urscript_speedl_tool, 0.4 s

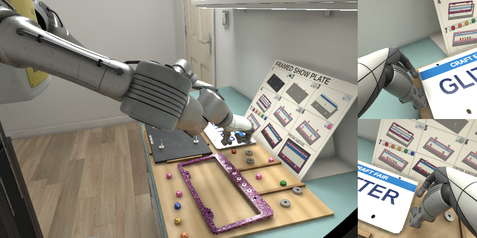R 166 462 853, -3 94 34, 98 -3 19, 14, tips 16 29 122, 18 72 124, 7 47 80, -11 43 72. L 119 460 1174, 12 94 -33, -97 4 -24, 14, tips 16 -29 122, 18 -72 123, 7 -47 80, -11 -43 72. Base. Camera 500, -3 39 92, 100 7 0

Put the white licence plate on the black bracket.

speedl(in_tool([0.000, 0.004, 0.001, 0.00, 0.00, 0.00]), a=5) # right
rq_move(221) # right
set_thumb([0.000, 0.000, 0.000]) # right
set_index([0.000, 0.000, 0.000]) # right
set_middle([0.000, 0.000, 0.000]) # right
set_ring([0.000, 0.000, 0.000]) # right
speedl(in_tool([0.000, 0.000, 0.000, 0.00, 0.00, 0.00]), a=5) # left
rq_move(219) # left
set_thumb([0.000, 0.000, 0.000]) # left
set_index([0.000, 0.000, 0.000]) # left
set_middle([0.000, 0.000, 0.000]) # left
set_ring([0.000, 0.000, 0.000]) # left
set_base([0.000, 0.000, 0.000])
